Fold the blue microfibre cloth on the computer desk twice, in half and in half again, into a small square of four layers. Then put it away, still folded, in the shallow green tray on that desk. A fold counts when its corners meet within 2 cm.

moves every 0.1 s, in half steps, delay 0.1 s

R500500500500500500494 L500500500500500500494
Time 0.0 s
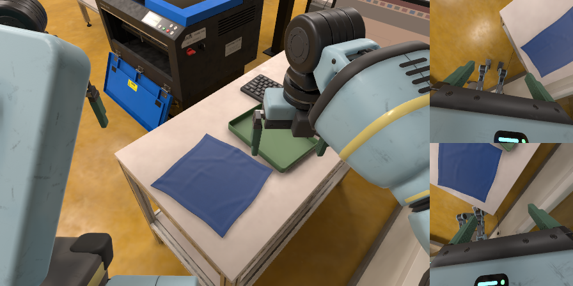C549 R535593329500600500600500498110e557558257 L428596350501600500600499499110e357559324

R494510496500494500500 L506510500500494500500
R483528493498486498489 L516526501498486498484
R473548490496478496500 L526546502496478498500
R467560488496470496490 L534558503496470496490
R461566487496466496500 L538564503498466496500
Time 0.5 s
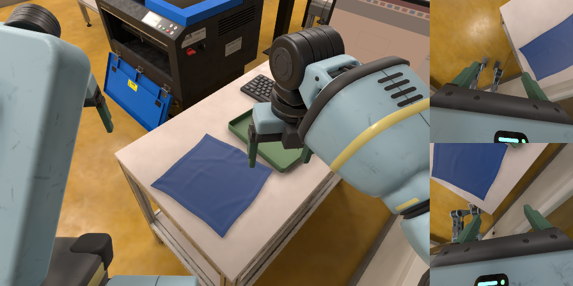C549 R530602327502600498599498514083e559562258 L433604350503600498599498514083e360562326

R461568485496464496489 L540564501498464496489
R461568485496464496500 L540564501496464496500
R461568485496464498490 L540566503496466496490e525524508
R459570485496466498500 L540566503496466496500e525522506
R459568485496466496489 L540564501498466496489
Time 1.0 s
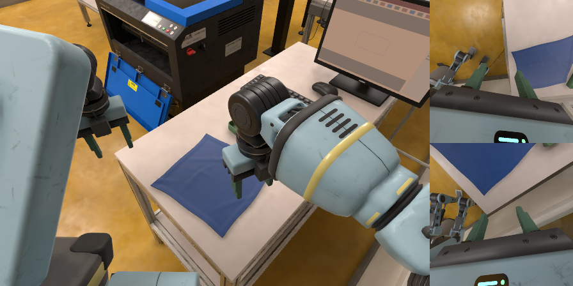C549 R519621322507600496589496546062e560565262 L444622351507600496589496546062e367569329

R461566485496464496500 L538564501498464496500
R461568485496464496490 L538566503496464494490
R461570487496466496500 L538566503496466494500
R463568489496468498495 L536566503498468496495
R467568488498472498500 L532566502498472496500
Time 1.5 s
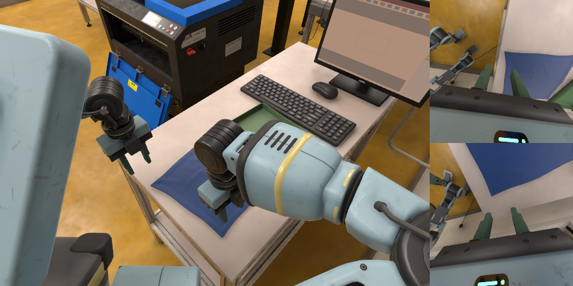C549 R509639319512599494570496572036e557563272 L454640351512599495570496572036e375578331

R473570490498476498500 L526568502498476496500
R481562493498484500500 L518562501498486498500
R492550499 L508550501500494500500
R500532500 L502532500
hold
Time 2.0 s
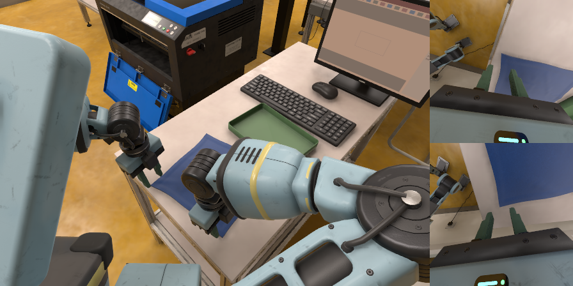C549 R505654317514599494560496580036e554564281 L459654351513599495560496580036e378586332

R500502500
hold
hold
R500508502 L502508502
R504520506 L506522506
R507530510 L509534509
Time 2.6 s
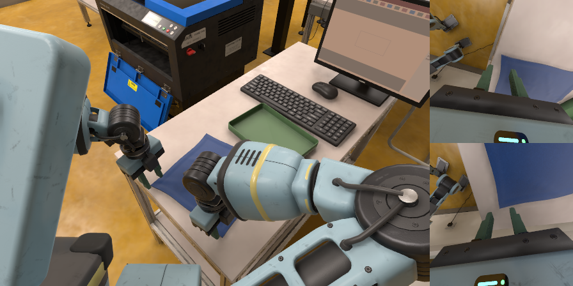C549 R505655317513599495561496580036e554565282 L459655352513599495560496580036e379587332

R507532510 L509534509
R505526508 L504526506
R502514504 L502514502
R502506500 L500508500
R502504498 L500506500
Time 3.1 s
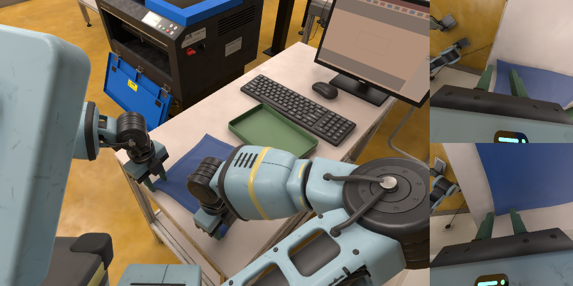C549 R506662319513599495560496580036e553567285 L460662353514599495560496580036e381591332

R500506498 L500508500
R500506500 L502508500
R500504500 L502506500
R502504500 L502506500
R502506500
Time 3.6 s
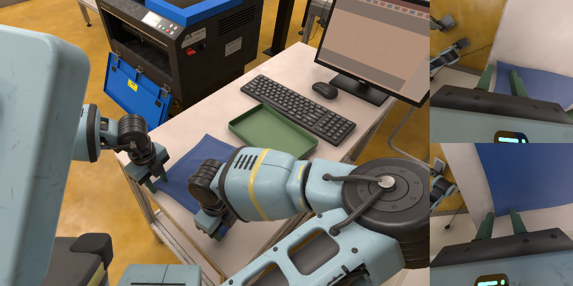C549 R507663319513599495561496580036e553567285 L460663353514599495560496580036e381592332

R500506500500500500497 L500506500500500500497
R502506504 L502506502
R504506506500500500490 L504506504498500500487
R507504508 L506504506
R507504508500500500490 L507506508498500500490
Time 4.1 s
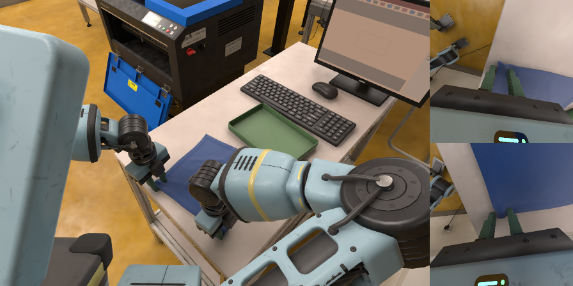C549 R507664319514599495560495580023e553567286 L461663354514599496560495580023e382592332

R509504509500500500490 L507506508
R507506510500500500493 L504506506500500500494
R507506508500500500494 L505506508500500502494
R504504506 L504508506
hold
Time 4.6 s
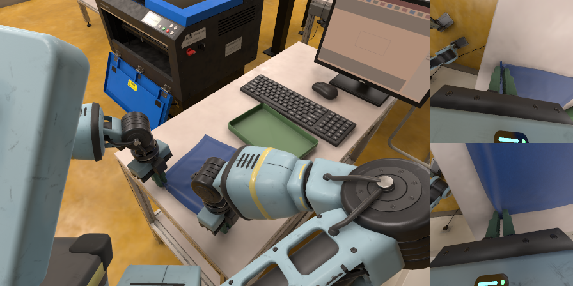C549 R509664321514599496560495580008e553568286 L462663356514599496560495580007e385594331

hold
hold
R500496496 L496498496
R493484490 L491486489
R489468483 L487468483
R486452479 L487452481
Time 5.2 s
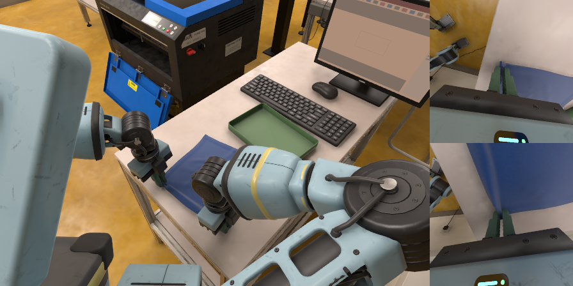C549 R508662321514599495560495580008e554567285 L462662355513599495560496580007e383592331

R487444481 L487442481
R487440483 L487438485
R489436485 L487436485
R489436485 L489436485
R491448487 L491446487
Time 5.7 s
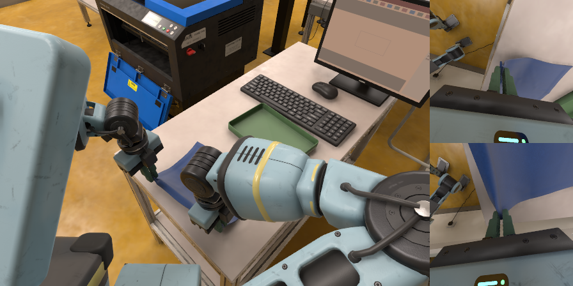C549 R504645316514599496560495580008e554561275 L458645350513599496560495580007e376581331

R493462490 L493460490
R496480496 L496478494
hold
R500500500
hold
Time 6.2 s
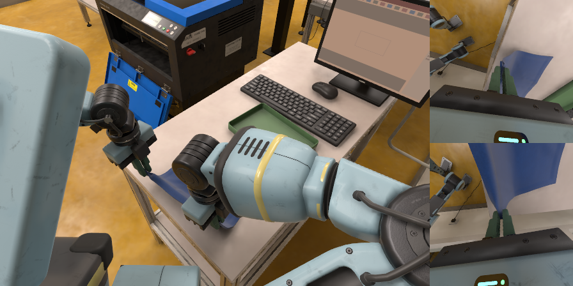C549 R503639314514599495560495580008e554559273 L457638348513599495560496580007e375578330

R500500498498500500500
R489498487494500502500 L489500489
R478496474490500507500 L480498475
R473496466489500509500 L476496470e468480498
R478500468491500509500 L478498472
R489506483494500504500 L487504485
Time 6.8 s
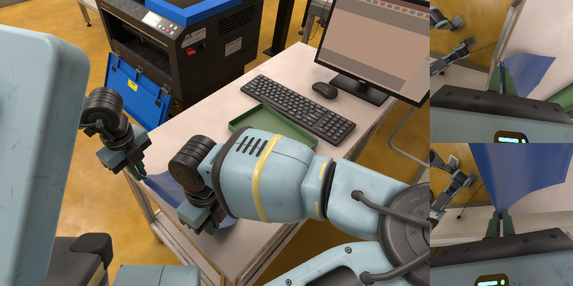C549 R499638309510599490560503580008e554559273 L453638344513599495560495580007e371576331

R500510500 L500510498500500498500
R514514521504500500500 L513514517501500492500
R525518536510500503500 L523516534505502488500
R534522550510500505500 L532522548509502483500
R540528559510500505500 L538528553511502483500
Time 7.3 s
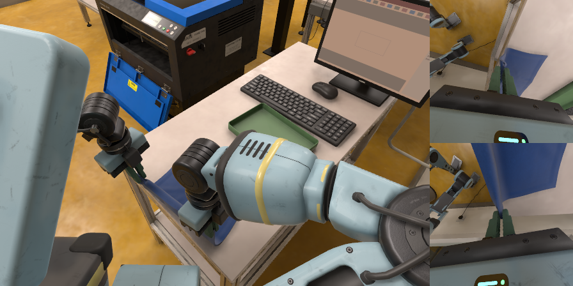C549 R500641311507599490560503580008e556562273 L454640345518598497560491579007e369577331

R543534561508500503500 L540534557509502483500
R542536557506500504500 L542536557507500487500
R540540557506500504500 L540540555505500490500
R538542555506500504500 L540540553505500490500
R531536546 L531536546505500492500
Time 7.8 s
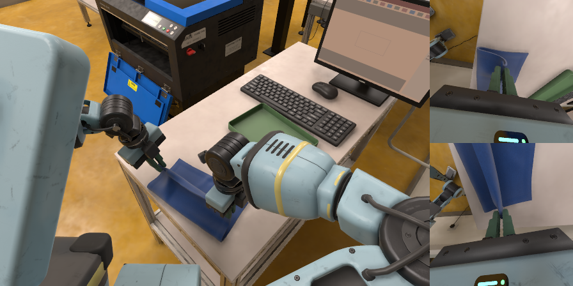C549 R512651328502600497560501580008e559570275 L466650362532595504559477577007e377590333

R525526534502500502500 L525526534504500494500
R513514519 L513514517
L506506506502500498500
hold
hold
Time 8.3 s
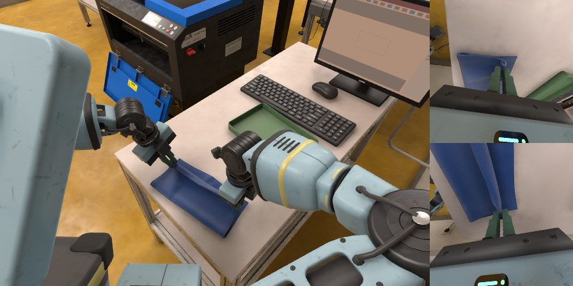C549 R517656334501600499560501580008e559572278 L470655368535593506558473577007e381595332

hold
R506506506502500500500 L504506506
R511514511 L509512509498500500500
R511518513502500502500 L511516511
R509516511 L511516509
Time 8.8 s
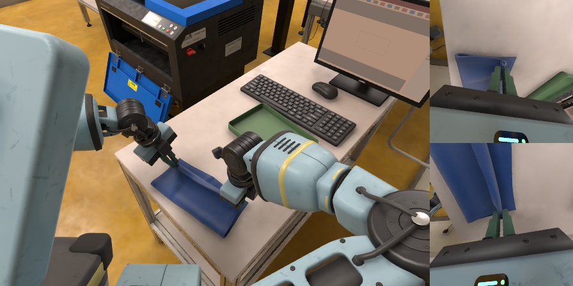C549 R518658336501600500560500580008e559573278 L471657369535593505558474577007e384597331

R506508506 L506510506
R502502502500500500526 L502502502500500500527
R502500504 L502494504500500498500
R505500508500500500525 L507492508502502496528
R511500513 L511492513508502495500
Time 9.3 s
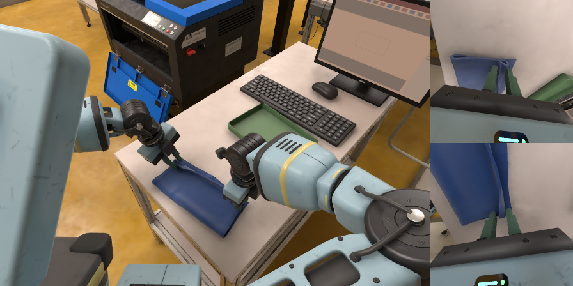C549 R519659337500600500560500580036e559573279 L473658371536593505558473577033e386598331

R515500519 L515494519512500493500
R516494521 L516490521511500491500
R514486521500500500506 L514484521509500491506
R511472513 L511470515508500493500
R506462506500502500500 L504458506e498488502
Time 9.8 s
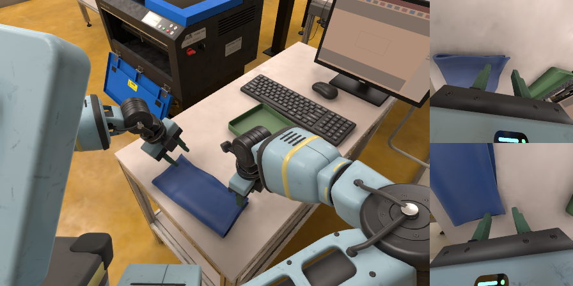C549 R523657342500600500560500580046e558572280 L476655376542590513556463574046e386597331

R498458498500508500500 L481452493500500502500e474476506
R491462489500514500500 L457452483499500508500e459468511
R489472487500522502500 L434456477497500512500e439458511
R491484485500528502500 L422462472495502514500
R493492486498534502500 L407468469493502519500
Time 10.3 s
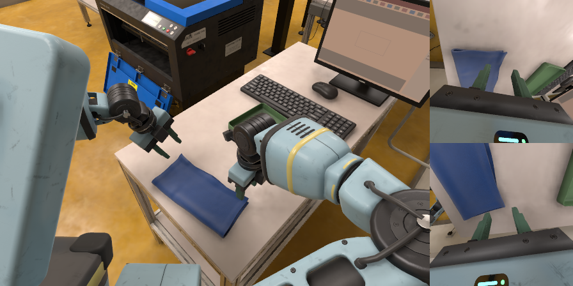C549 R522648340499600500570500571046e559571276 L466643372537592512558466574046e374588333

R493496488498536502500 L397470468494502521503
R493500488500538502500 L393472468494502523500
R493502488500538502497 L393472468492502523500
R495500490500538502500 L395472468492502523500
R493502488498538502500 L395472468492502523500e433464485
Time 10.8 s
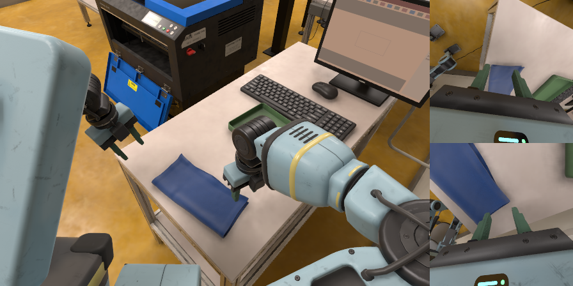C549 R520648337497600500590502544043e560570273 L440635363520598507565482574049e354579332

R493500488500538502500 L393472468492504523500e437464483
R493500488500538502500e505504490 L397474468492504521500
R493500488498538502500e505508492 L414478472493502519500
R493500490498538502500e503504492 L434484481495500514500
R493500490500538502500 L465490489497500508500
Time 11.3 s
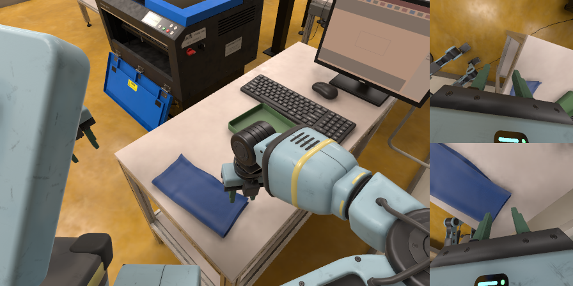C549 R518648334496600501600504509043e560571271 L414628356503600501568497573049e340572327

R493500488500538502500
R495500488500536502500 L500500500
R495502490500536502500
R493502490500538502500
R493500488498538502497
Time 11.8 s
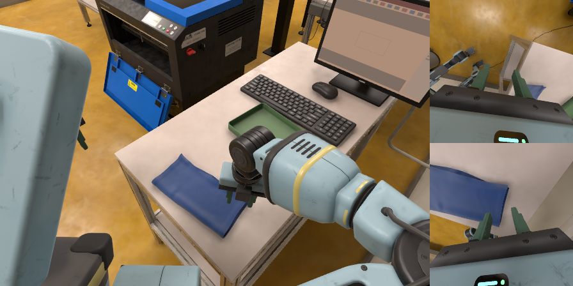C549 R517648331495600503596506474043e561571268 L412627355500600500568500573049e339571327

R493500488498538502500
R493504490500536502500
R495514492500532502500
R495524492500526502500
R498532494500516500500
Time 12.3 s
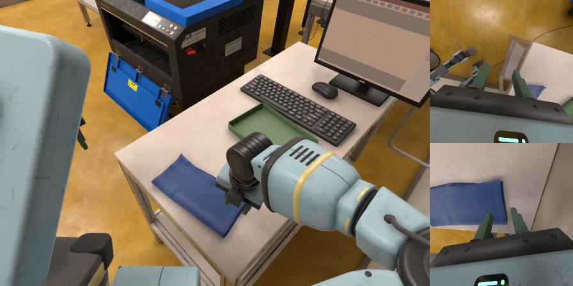C549 R515650329494600504583508444040e562572267 L412627355500600500568500573049e339571327

R498534498500506500500
R500522500
R500508500
hold
hold
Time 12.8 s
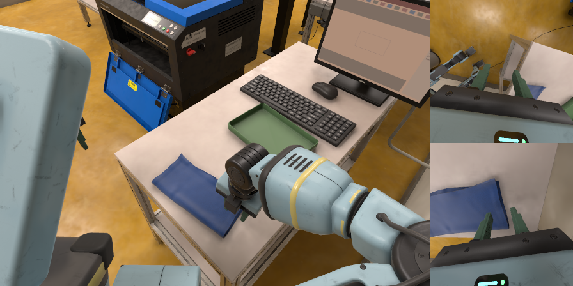C549 R515655328494600504580508440040e562572269 L412627355500600500568500573049e339571327

R500502500
R498516502500502500500
R494530504500504500500
R492536507500504500500
R492536507500504500500
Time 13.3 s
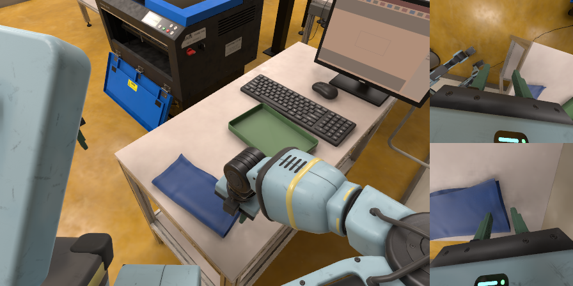C549 R514660329494600504579508439040e561572271 L412627355500600500568500573049e339571327

R496524502
R498512500
R498506500
hold
hold
R500504500500500500497 L500500500
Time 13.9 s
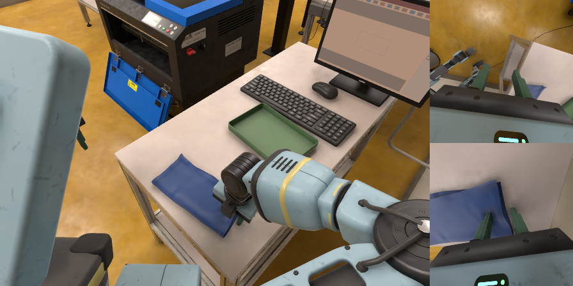C549 R513664329494600505578508438040e560572275 L411627355500600500568500573049e339571327

R498504502
R494504504500500500488
R492504507
R492506507498500498490
R492504507498500498490
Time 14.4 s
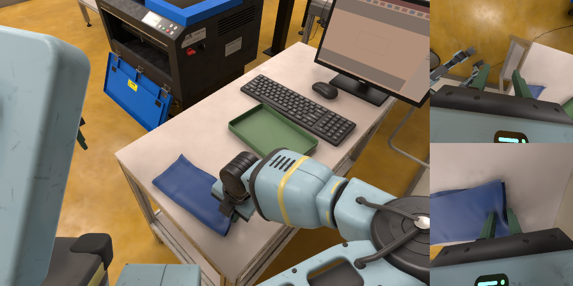C549 R511664331493600506578509438019e559571277 L411627355500600500568500573049e339571327

R492504505498500500492
R494506504500500500492
R496506502500500500495
R498506500498500500495
R500506500
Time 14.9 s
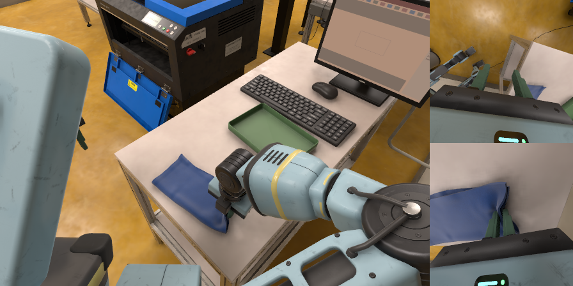C549 R510663332494600506578508438008e557570279 L411627355500600500568500573049e339571327

R500506498
hold
hold
R494488504500502500500
R485470511
R475450518498502498500
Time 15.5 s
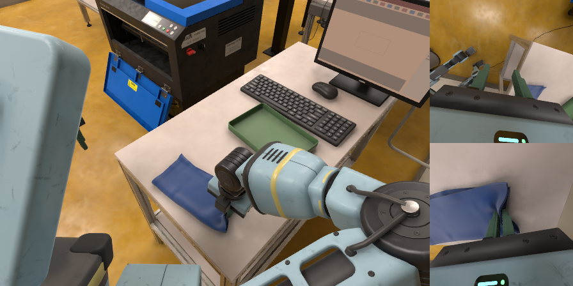C549 R509661333494600505578508437007e556568280 L412627355500600500568500573049e339571327

R470438524498504498500
R464440531498504498500
R458448535498504498500
R453460540498504498500
R447472544498506498500
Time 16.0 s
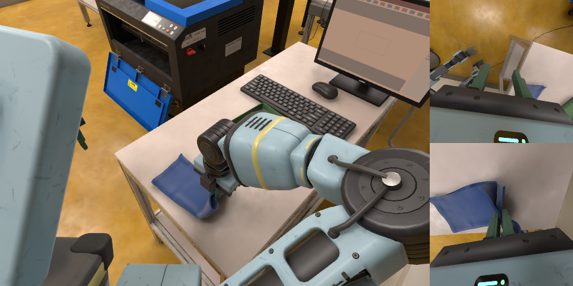C549 R499647341496600503576505435007e546558288 L412627355500600500568500573049e339571327

R445490546498506498500e456496559
R443508546498506498500e465520565
R447524544498506498500e469536568
R449532544498506498500e469542566
R456532535e474542554
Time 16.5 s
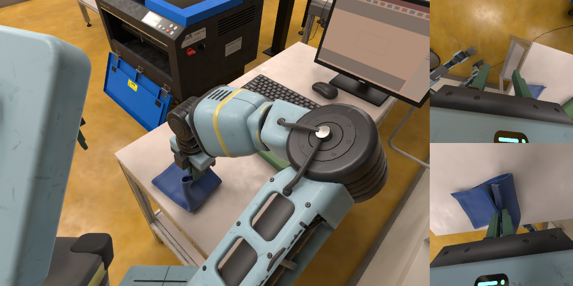C549 R485647352499600501572502431007e536563305 L412627355500600500568500573049e339571327

R468526524500504498500e483536537
R485514513e493522519
hold
hold
R500500500
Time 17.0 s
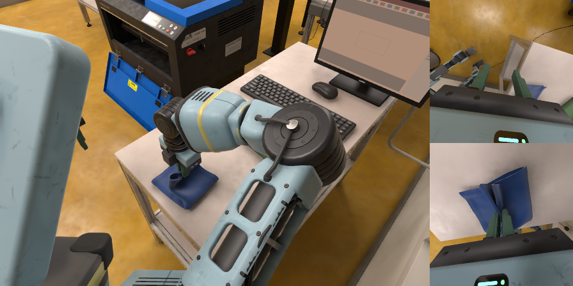C549 R479652357500600500571500429007e533568310 L411627355500600500568500573049e339571327

hold
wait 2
R494504506
R487510511e491514515
R483512513e491524519
R485512513498502500500e491520517
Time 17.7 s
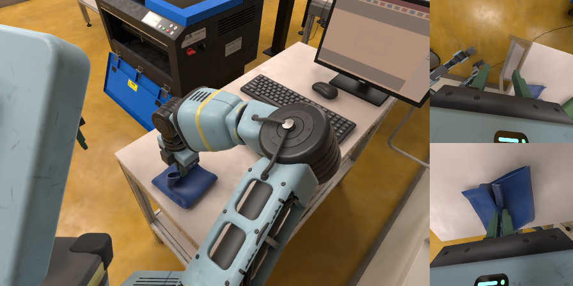C549 R477654359500600500571500429007e532570313 L411627355500600500568500573049e339571327

R485512513e489520517
R485510513500502500500e489516515
R490508507e495510508
R496502504500500500528e498506504
R496502502500500500500e500510504
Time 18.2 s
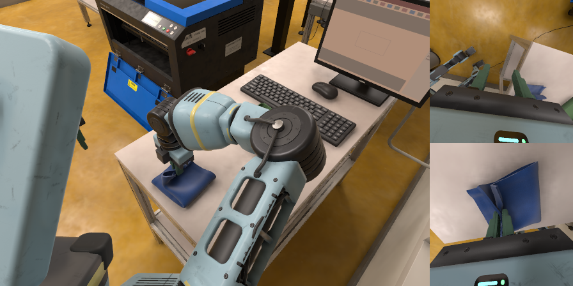C549 R474656361500600500570500429010e530574316 L412627355500600500568500573049e339571327

R494504504500500500526e498514506
R487508511e495524512
R477512518500500500496e487530519
R470510524e480532524
R466508529502500500494e480546526
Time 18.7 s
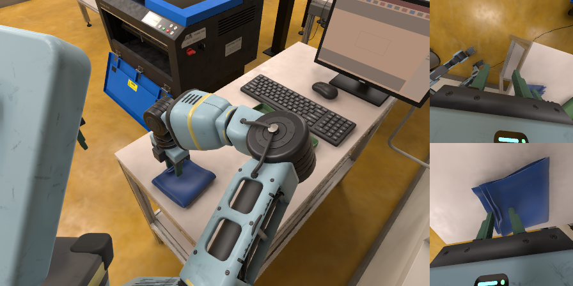C549 R469658365500600500570500429032e527580320 L412627355500600500568500573049e339571327

R472502524e492560523
R477500516e493578519
R483496513500500500509e501594510
R498486504502500498500e502556504
R512472493506498496510e512494493
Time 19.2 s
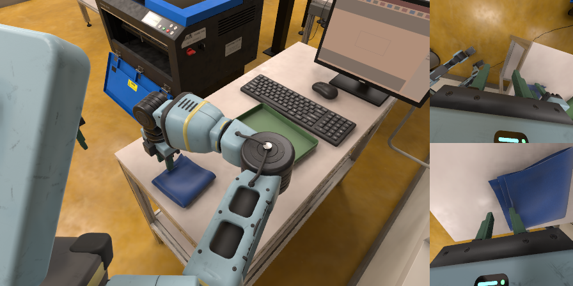C549 R464658369500600500570500429036e525596323 L411627355500600500568500573049e339571327

R523464482509494491500
R534470473513492489509
R544484469515490487500
R551492464517488483504
R546494467517490485500
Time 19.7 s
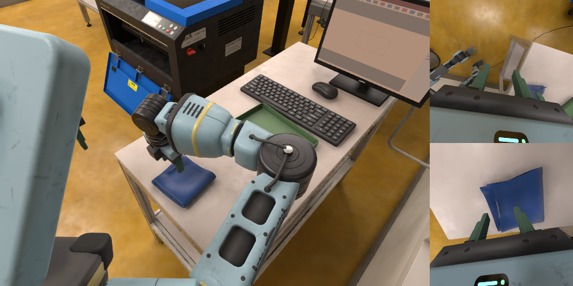C549 R474651362511599513576500434058e535591317 L412627355500600500568500573049e339571327

R536496471513492487500
R521498484
R508500493502498496500
hold
R498500500500500500500
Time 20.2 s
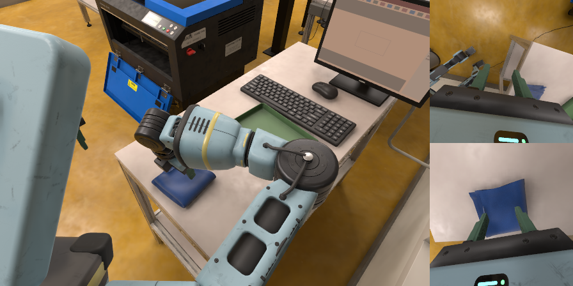C549 R479650358516597520578500438058e539590314 L412627355500600500568500573049e339571327

R498500502498500502496
R494504506492500503500e491510509
R487510515484502503494
R480516524476502506500
R474518530471502508496
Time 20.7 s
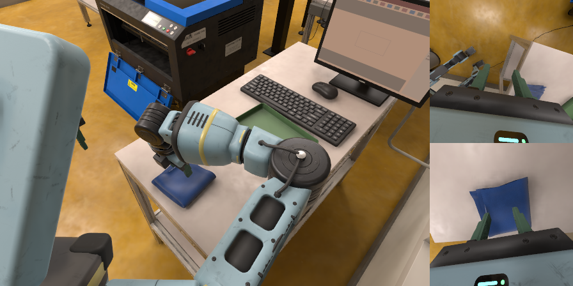C549 R476652361514599510578495437048e535592317 L412627355500600500568500573049e339571327

R476516526471500508500
R482512521476500506500
R489506513486500503500
hold
hold
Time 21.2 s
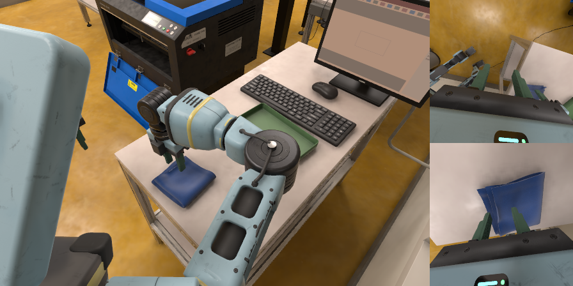C549 R472655366510599492578487438044e527594323 L411627355500600500568500573049e339571327

hold
R500504500
R502516500
R502526498
R502528498
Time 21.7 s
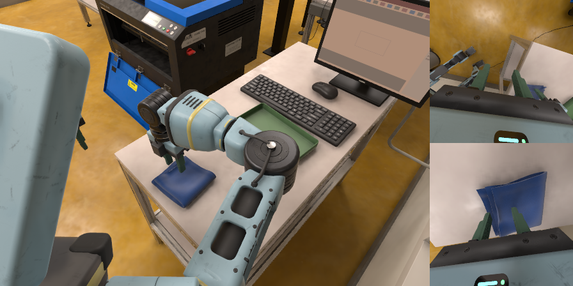C549 R472657366510599492578488438044e527594322 L411627355500600500568500573049e339571327

R502524498
R502516498
hold
R500504500
hold
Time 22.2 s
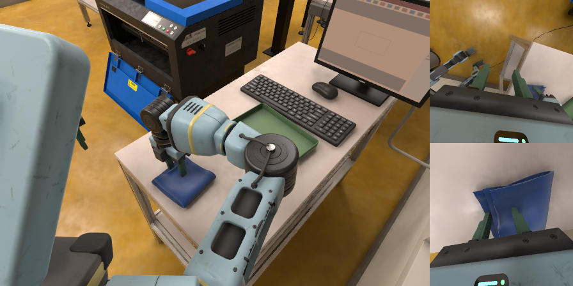C549 R472661365510599492578488438044e527596322 L411627355500600500568500573049e339571327

hold
R502502500500500500495
R506502496
R510500493500500500490
R510500493500500500490
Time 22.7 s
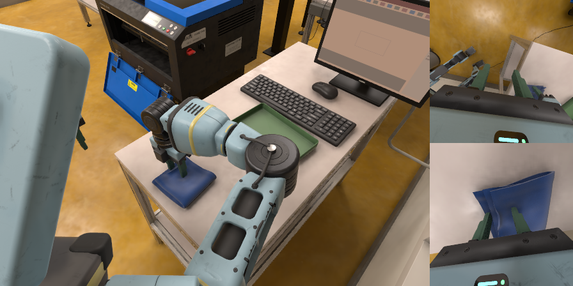C549 R473661365510599492578488438044e528596322 L411627355500600500568500573049e339571327

R510500493500500500490
R510500493
R508500493500500500490
R504502496500500500490
R502502498500500500490
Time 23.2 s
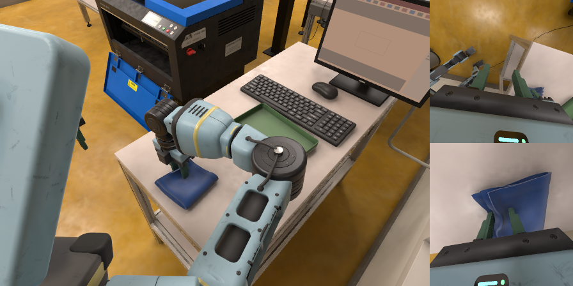C549 R475661363510599492578488438024e531596320 L412627355500600500568500573049e339571327

R502502498500500500490
R502500498500500500490
R500500500500502500491
R500502500500502500492
R500502500500500500493
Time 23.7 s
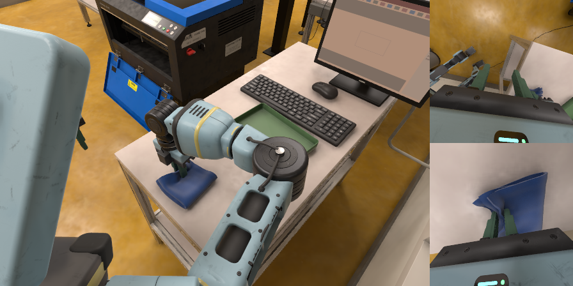C549 R476661363510599492577488438015e531596320 L411627355500600500568500573049e339571327

R500502500500500500493
R500500500500500500493
hold
hold
R500492500
R500482500
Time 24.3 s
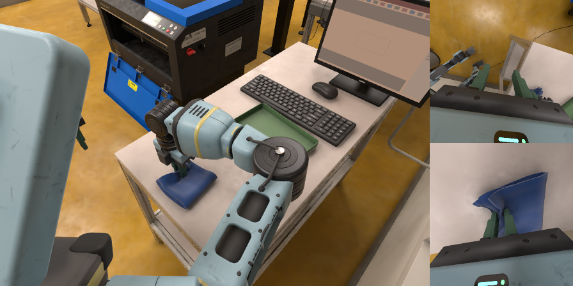C549 R476661363510599492577488438014e531596320 L411627355500600500568500573049e339571327

R498476502
R498478502
R500486500
R500494500
hold
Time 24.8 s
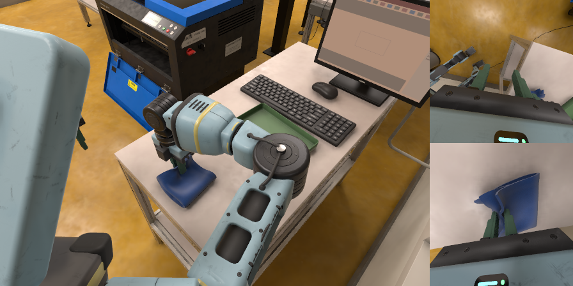C549 R475657363509599493577488438014e531594320 L411627355500600500568500573049e339571327

hold
hold
R500508500504500506500
R500516500509500511510
R498516500511500513509 L500500500
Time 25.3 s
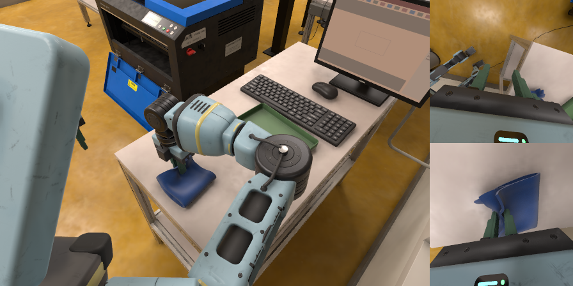C549 R475658363505600496578493437022e533594319 L411627355500600500568500573049e339571327

R496510504509500511509
R492506507
R492502507502500502500
hold
R498500502
